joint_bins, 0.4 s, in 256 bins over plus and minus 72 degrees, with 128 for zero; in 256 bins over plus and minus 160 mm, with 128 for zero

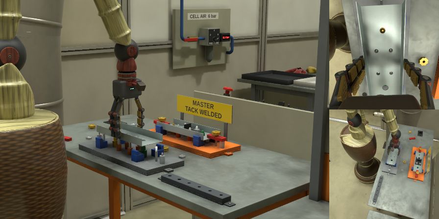R joints -3 2 42 111 -1 24 -99, 438 23 90, 0 -1 -100, 97 23 0, 90. Torso joints 288. Base. Camera -264 -1592 530, 45 87 -20, 89 -46 0

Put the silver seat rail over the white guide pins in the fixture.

128 129 129 127 128 126 128 158 128 128 128 128
